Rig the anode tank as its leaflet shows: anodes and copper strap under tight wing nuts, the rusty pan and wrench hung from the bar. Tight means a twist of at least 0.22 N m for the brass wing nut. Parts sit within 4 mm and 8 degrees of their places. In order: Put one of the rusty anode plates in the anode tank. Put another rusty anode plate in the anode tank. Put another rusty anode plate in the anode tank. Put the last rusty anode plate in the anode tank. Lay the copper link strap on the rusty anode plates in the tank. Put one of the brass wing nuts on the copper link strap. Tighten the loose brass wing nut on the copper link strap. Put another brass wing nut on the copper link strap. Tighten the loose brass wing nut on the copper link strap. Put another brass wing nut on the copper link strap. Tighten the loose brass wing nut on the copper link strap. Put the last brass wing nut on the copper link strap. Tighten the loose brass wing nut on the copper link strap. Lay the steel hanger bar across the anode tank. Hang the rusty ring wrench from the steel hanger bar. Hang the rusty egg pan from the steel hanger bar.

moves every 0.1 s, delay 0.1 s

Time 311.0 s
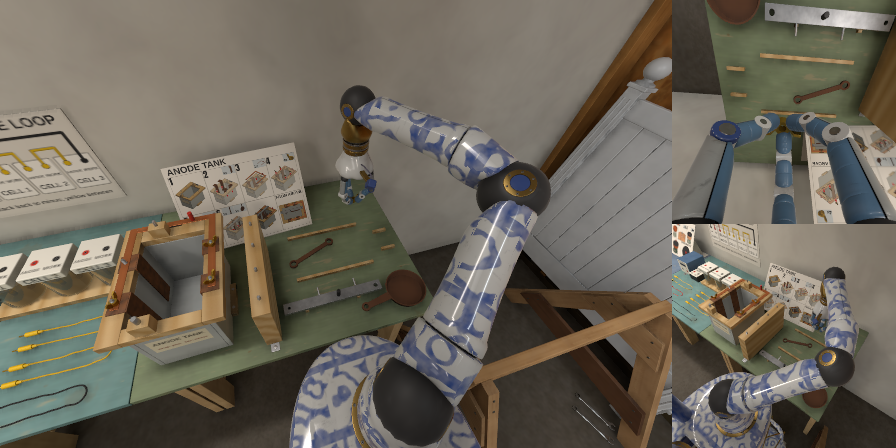C548 R510624390498600494401499515011t500486647i510506646m487507647e567571330

B501547499
B501551499
B500552499
B500551499
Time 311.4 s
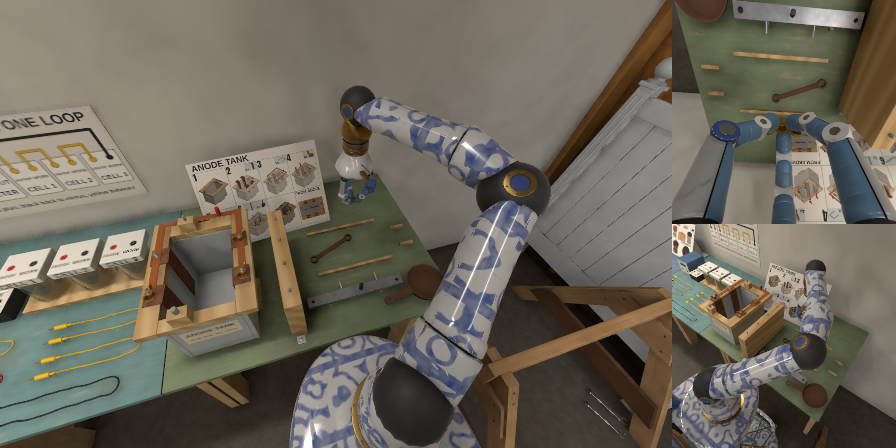C548 R510624390498600494401499515011t500486647i510506646m487507647e564571329

B500547500
B501541500
B501532499
B500522499
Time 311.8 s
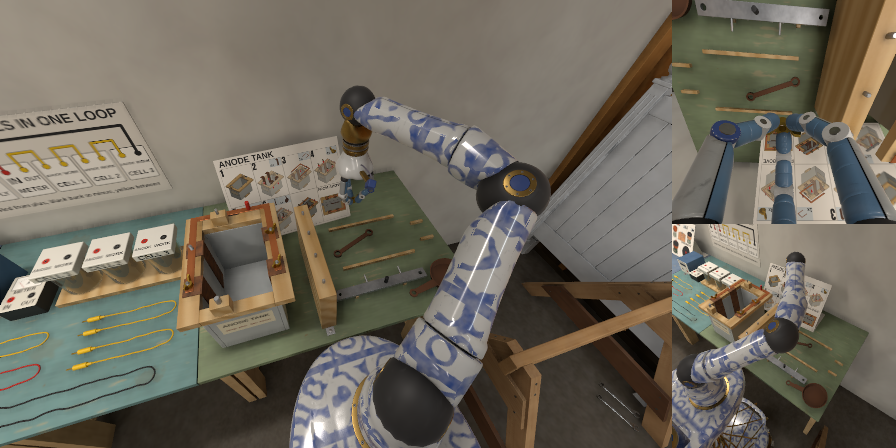C548 R510624390498600495401499515011t500486647i510506646m487507647e566571330

B499511500
hold
hold
hold
